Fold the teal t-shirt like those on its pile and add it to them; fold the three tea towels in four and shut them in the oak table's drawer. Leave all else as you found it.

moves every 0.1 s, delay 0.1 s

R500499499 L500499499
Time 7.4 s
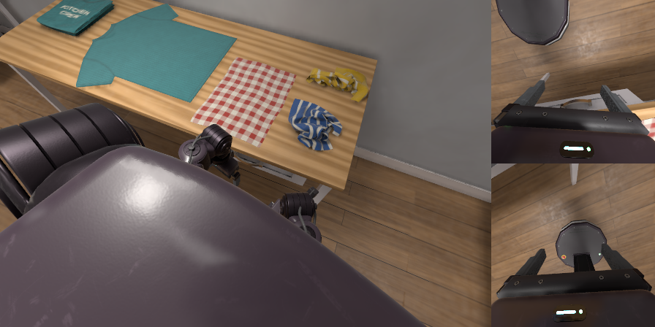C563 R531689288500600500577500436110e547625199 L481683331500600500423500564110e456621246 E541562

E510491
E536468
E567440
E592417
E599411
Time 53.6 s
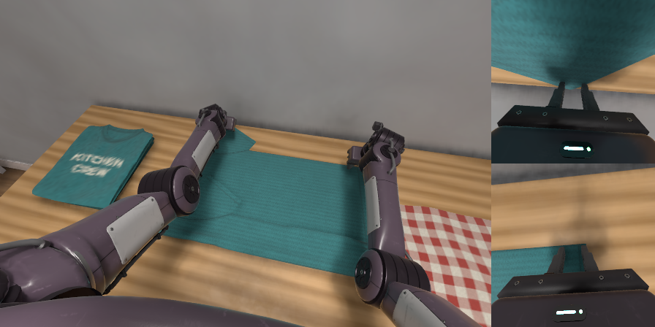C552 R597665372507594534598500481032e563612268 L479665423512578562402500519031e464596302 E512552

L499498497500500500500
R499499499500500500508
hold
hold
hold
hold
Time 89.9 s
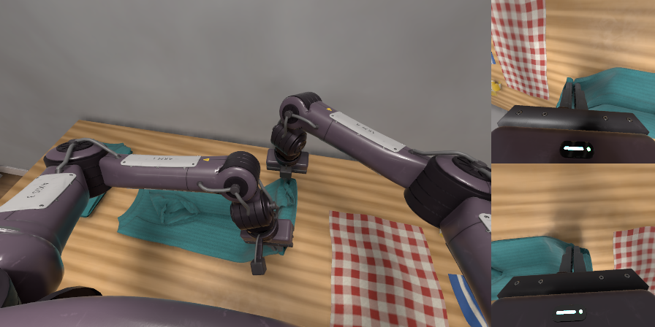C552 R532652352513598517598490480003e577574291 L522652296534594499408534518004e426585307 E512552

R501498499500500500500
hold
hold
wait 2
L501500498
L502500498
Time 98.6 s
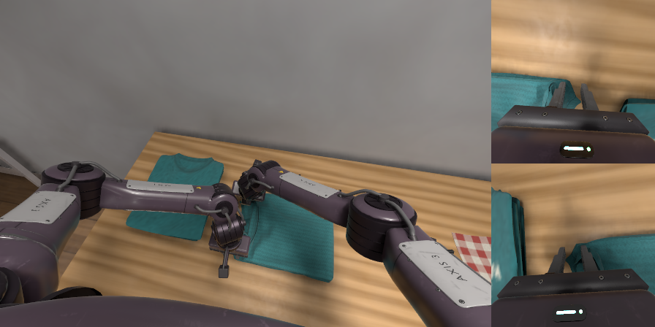C552 R499692358491591539598516485030e556593285 L489692303500600500402500518029e420592301 E512552

R492499500503499504500 L489500501
R491499500503499504500 L489500501
R492498500502499505500 L489499501
R497489499501499504500 L492490499
R501479499501500503500 L495480497
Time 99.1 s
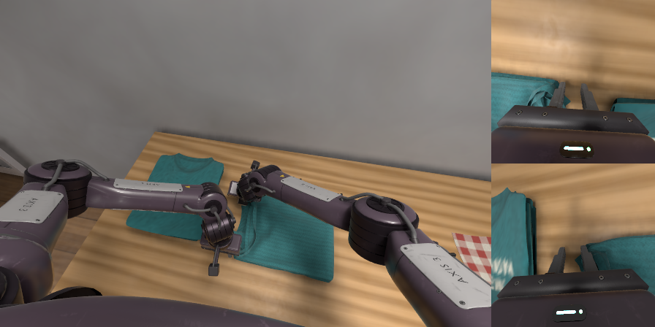C552 R495690359483589542596524488030e560594285 L483691304500600500402500518029e415590299 E512552

R504471499501500502500e519488506 L496473496
R505469498500499502500e519486506 L495470496
R504471498500499502500e516489504 L496471496
R502476498500500502500e512492502 L496476496
R501485498 L497487497
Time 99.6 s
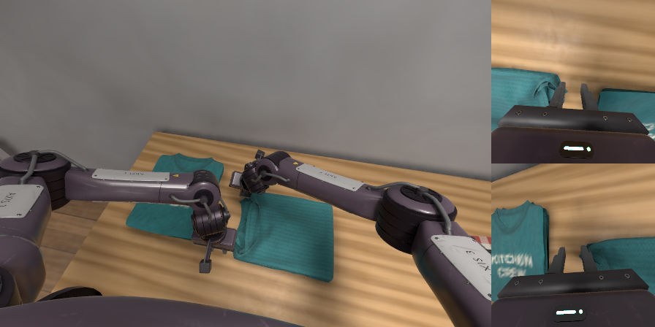C552 R496675359479588543595528489030e570588287 L480676302500600501402500518029e409584300 E512552

R501495499 L500496499
hold
hold
hold
hold
hold
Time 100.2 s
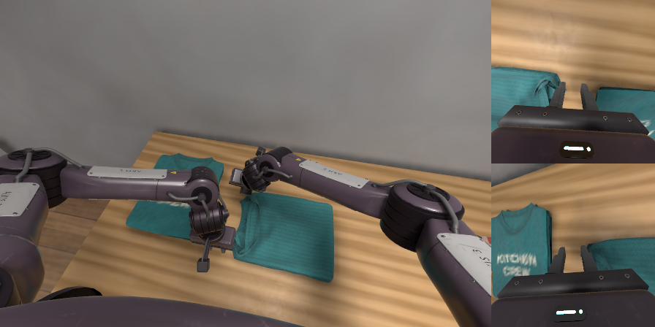C552 R497674359479588543595528488030e570587287 L480675302500600500402500518029e410584300 E512552

R501499498 L502499499
hold
L501499499
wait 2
B500497500
B500489500
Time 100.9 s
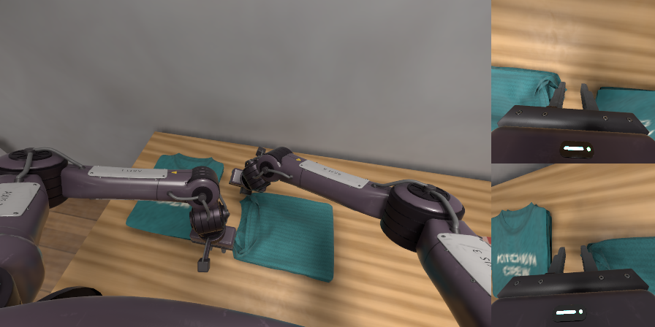C552 R497674359479588543595528488030e570587287 L480675302500600500402500518029e410584300 E512552

B500478500
B500467500
R506498498501500501500 L505498498500500501500 B500457500
B499449500
B499443500
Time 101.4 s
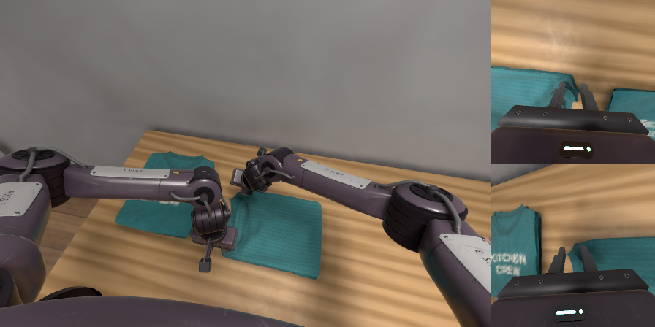C552 R498674358479588543595529489030e576587286 L481675302500600500402500518029e415584300 E512552

B500440500
B500438501
B500438501
R500500499 B500441500
B499445499
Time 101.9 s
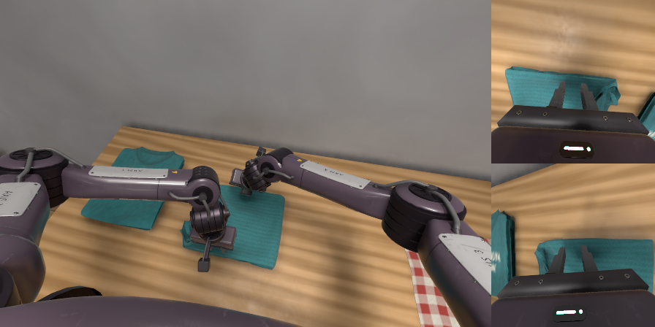C552 R497674359479588543595529489030e574588286 L480675302500600500402500518029e413584300 E512552

B499452500
B500460500
B500470500
B500481500
B500492500
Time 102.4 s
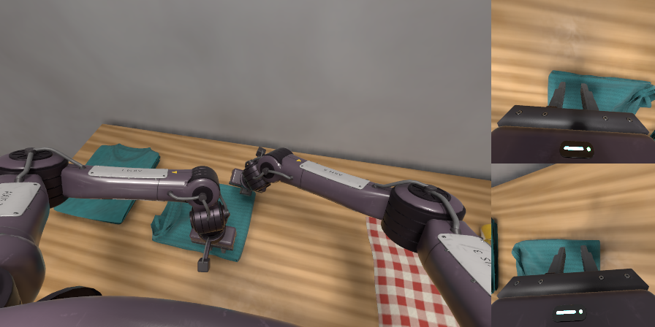C552 R496674359478587544595529489030e569588287 L479675302499600500402499518029e409584300 E512552

hold
hold
hold
hold
hold
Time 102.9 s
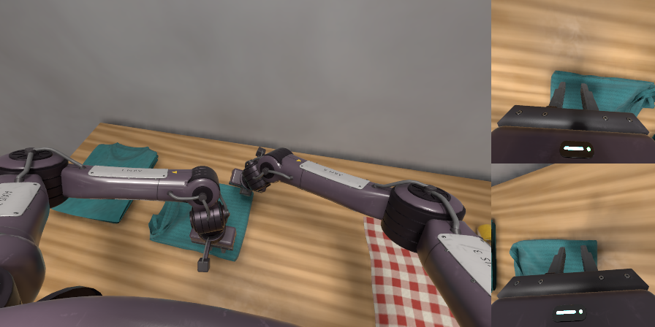C552 R497674358479588543595529489030e572588287 L480675302500600500402500518029e411584300 E512552

hold
hold
hold
R506498497 L496499500
R514498496499500500504 L491498501500500500504
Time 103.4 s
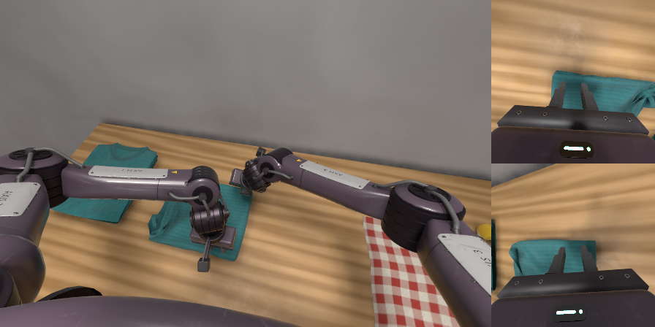C552 R497674359479588543595529489030e571588287 L480675302500600500402500518029e410584300 E512552

R527497494497500499500 L484496503501500500500
R536496490496500499507 L477495506501500500507
R542496487495500499500e529492494 L472495510501500500500
R544495485494499499503e529490493 L470495513502500500511
R543495485493499498500e526491492 L473495514
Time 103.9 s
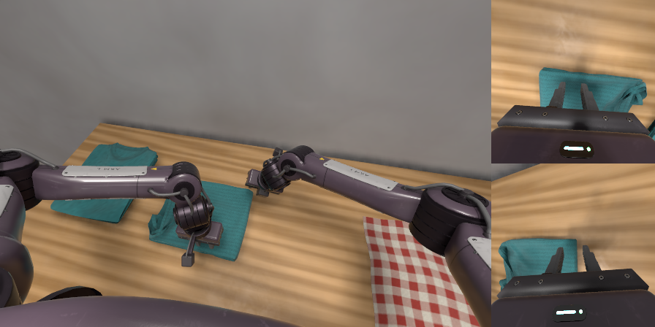C552 R512673355480590538596527487037e583585284 L469673306500600501402500518029e400579295 E512552

R539497484493500498504e521493492 L476496515501500499514
R532497485494500498500e517493493 L481496517
R526497485494500498500e513494495 L487497518502500500500
R519498484494500499500e508496497 L493498518
R513499482494499499500 L499498518
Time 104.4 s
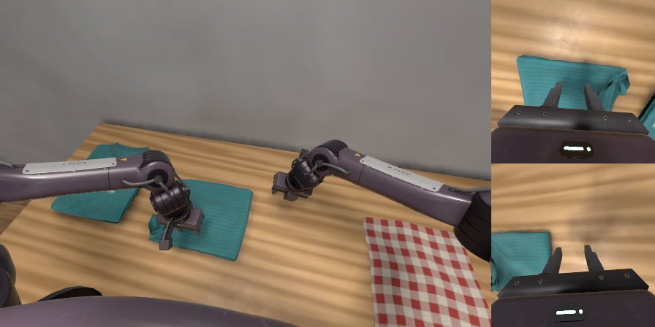C552 R533671347483595526597521485044e597581280 L457671316501600504402500518043e392573289 E512552

R507499474495499500500 L504499525501500501500
R504500465495500501503 L506500532501499502503
R500500457495500501500 L509499539
R498500452495499501500e514501487 L510498543501500502500
R497500452495499501500e513501488 L510499543
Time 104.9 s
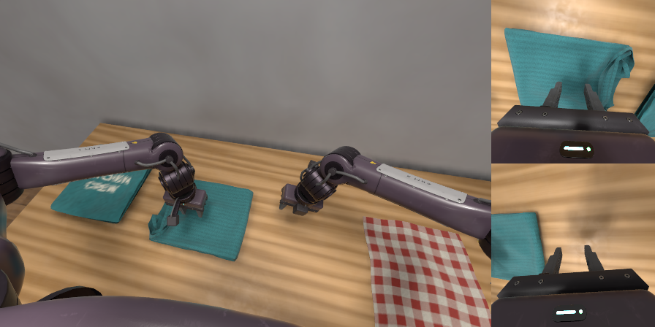C552 R535671329483597516597520484044e605581273 L459671334499600505402498517043e401575298 E512552

R496500455495500501500e510502489 L509499541501500502500e529500521
R495500462496500501500 L507499534500500502500e527498518
R495499471496499500500 L507498527500500502500
R492501479497499500500 L510500520501500503500
R487503485498500501500 L516503515501500504500
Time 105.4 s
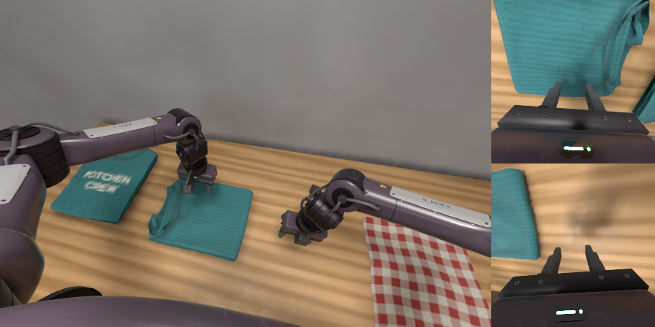C552 R533671309482598509597520483047e608582269 L462671353496600505402495518046e412575305 E512552

R481506487 L523506512500500504500
R475508490499500500500 L529507510500500504500
R470510492499500500500 L535509507500500504500
R465510494499500500500 L541510504500500504500
R461512497499500500500e467512517 L545512501500500504500
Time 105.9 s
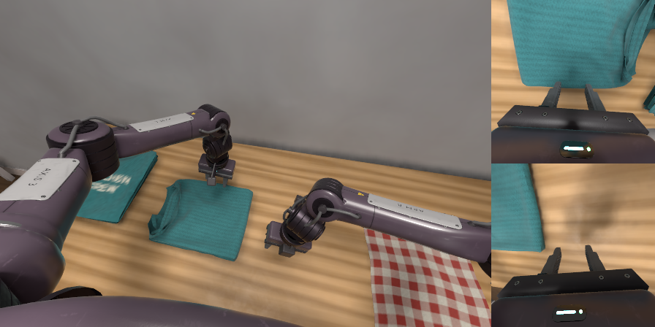C552 R519675303481598506596520482047e598589274 L479676360488599504402487518046e439579313 E512552

R459513499e463511517 L547513498500500504500
R463512501499500500500e465510514 L542511496500500503500
R468510502 L535510494500500502500
R476507502500499501500 L525507494500500502500
R486503501 L514503495
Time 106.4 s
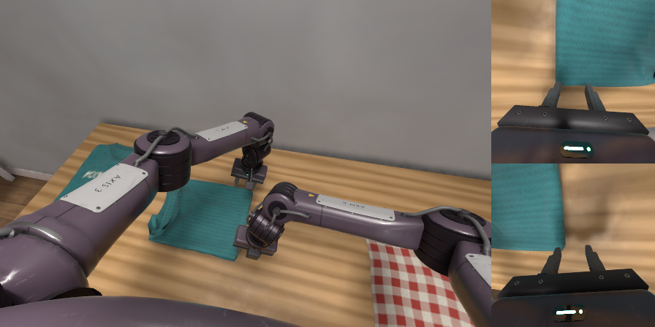C552 R500682303481598504596519482047e582594279 L500682360482598503403482518046e466582309 E512552

R492501501500500500500 L507503494e534502483
R493501500 L504501496e533502480
R496501500 L503496498501500500500e520502486
Le506501496
hold
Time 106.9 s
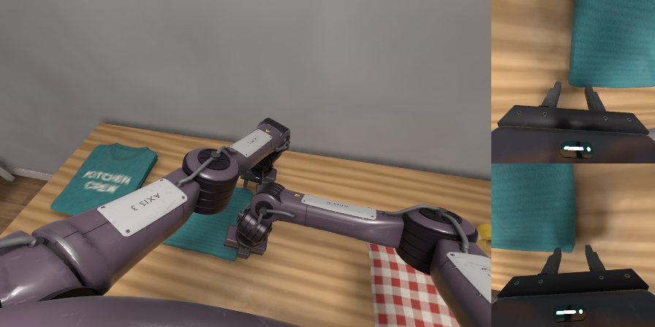C552 R495683304481598503596520483047e577595281 L506684360481598503404480518046e485583300 E512552

L497499497
hold
hold
hold
hold
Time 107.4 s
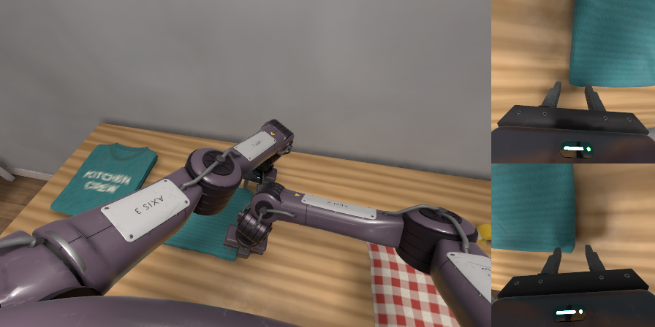C552 R495683304481598504596520483047e577595281 L506684360481598504404481518046e485583300 E512552

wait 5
L498497497498514500500e490497510
L498498496495529501500e486494513
L497498496492538501500
L497498496491544502500
L499497497491548502500e502500498
